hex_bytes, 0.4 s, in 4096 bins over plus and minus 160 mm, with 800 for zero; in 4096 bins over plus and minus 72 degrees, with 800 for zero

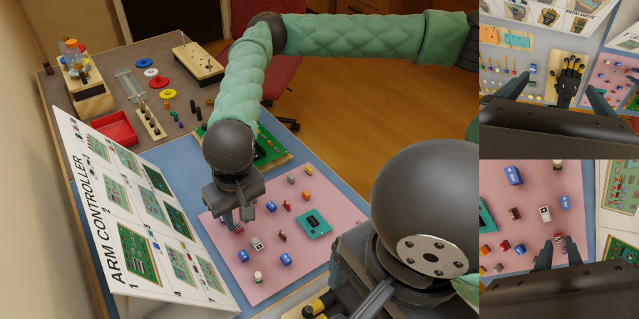R -40 590 413, 0 100 0, -86 0 -51, 25. L 120 395 136, 0 100 0, -46 0 89, 110. Camera 628, -4 71 71, 100 6 0

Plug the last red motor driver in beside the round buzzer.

8068038818017FF7F1C4C8007FE800800800800000
